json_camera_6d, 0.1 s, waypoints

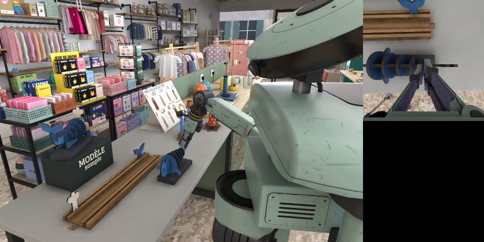R 7 106 1120, -35 82 46, 42 -30 85, 2. Base. Camera 586, -1 -94 -33
{"arm": {"position": [0.007, 0.106, 1.120], "rotation": [-0.836, -0.494, 0.241, 0.425, -0.302, 0.854], "gripper": 0.002}, "base": [0.000, 0.000, 0.000]}

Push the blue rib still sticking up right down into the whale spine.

{"arm": {"position": [0.007, 0.107, 1.120], "rotation": [-0.835, -0.492, 0.247, 0.429, -0.300, 0.852], "gripper": 0.006}, "base": [0.000, 0.000, 0.001]}
